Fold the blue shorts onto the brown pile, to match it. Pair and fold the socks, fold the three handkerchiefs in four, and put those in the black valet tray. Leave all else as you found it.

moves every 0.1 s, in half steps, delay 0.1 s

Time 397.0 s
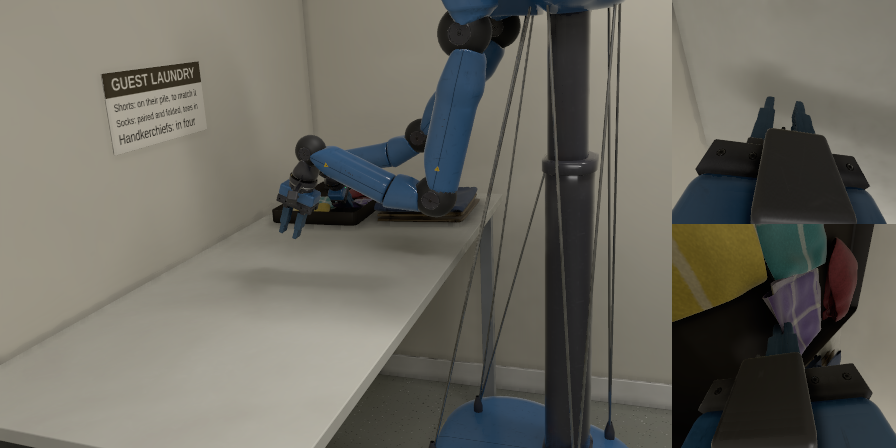C516 R501646832526571566527430566002e557582763 L461627688468593520586537465028e550600648

hold
R499502496
R499504494
R499504494
R497504495
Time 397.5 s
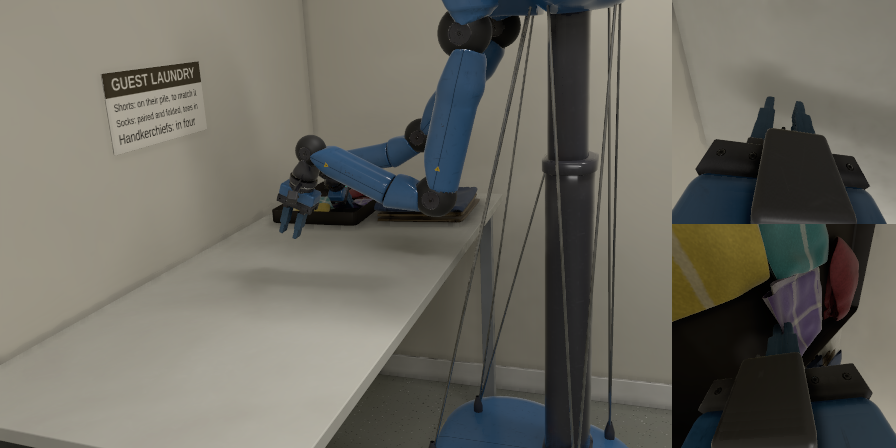C516 R501647831526571566527429566002e556582763 L461627688468593520586537465028e550600648

R497506495500500498500
R499506494
hold
hold
hold
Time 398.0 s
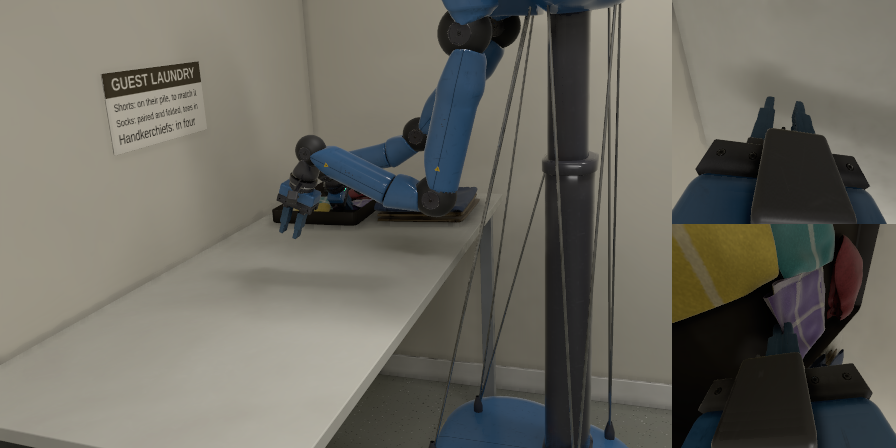C516 R500649830527571566526429566002e555581763 L461627688468593520586537465028e550600648

R500496500500500500515
R500494500500500500518
R500494500
R500494500
R500492500
R500494498
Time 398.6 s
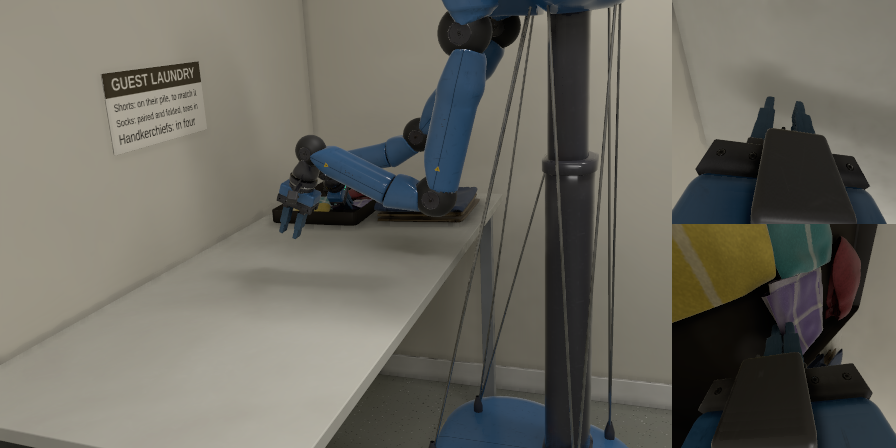C516 R500647830527571566526429566013e555582763 L461627688468593520586537465028e550600648

R496494489
R491492477500500502500
R487484468
R486476462498500502503
R486462462496500503500
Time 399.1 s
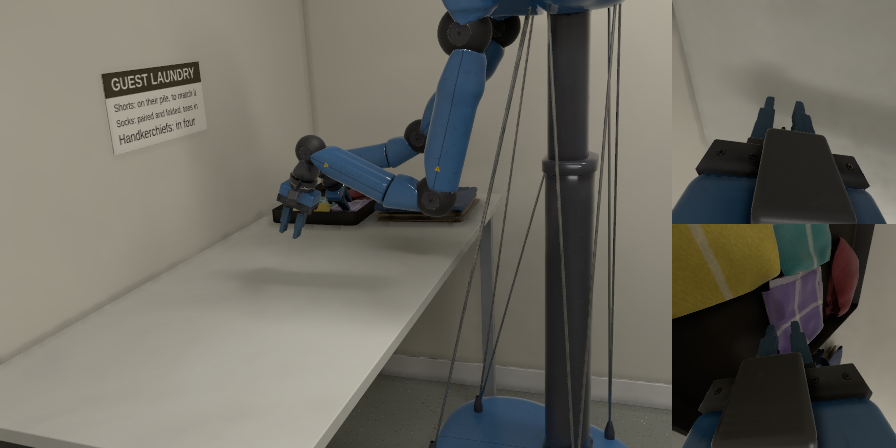C516 R499645826526571566527429566020e556583760 L461627688468593520586537465028e550600648

R487450466495500503506
R489448466493500507500
R490450463494500511509
R494452460495500515500
R499454457493500518503
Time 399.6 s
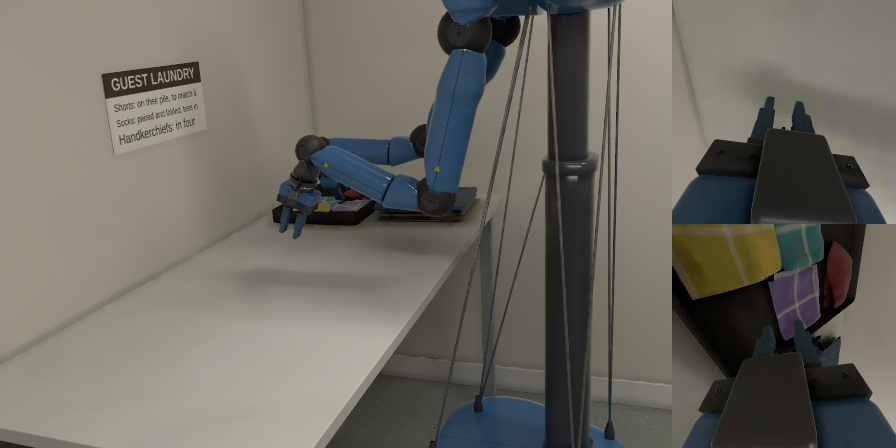C516 R495632815521575562531435569029e559586756 L461627688468593520586537465028e550600648

R504456458493500518500
R504460462495500515500
R504470471496500511500
R504482479497500507500
R502492489498500502500
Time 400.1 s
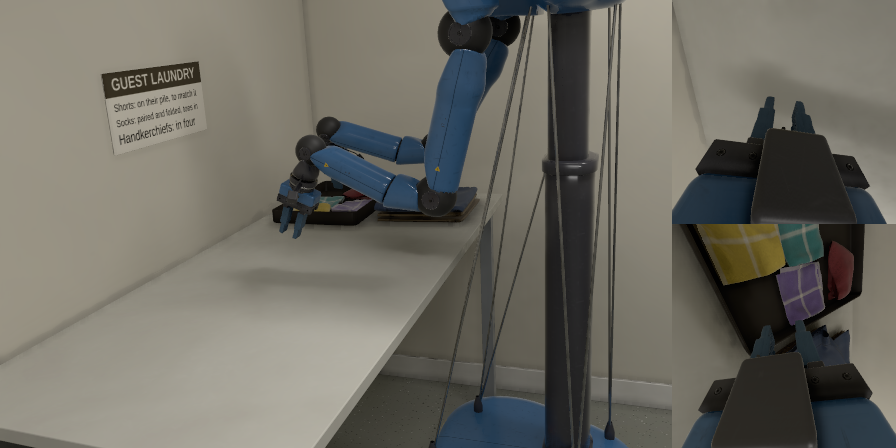C516 R495621804509581558540444573032e566591752 L461627688468593520586537465028e550600648

R500496498498500500505
R500498500
hold
R500500500500500500496
hold
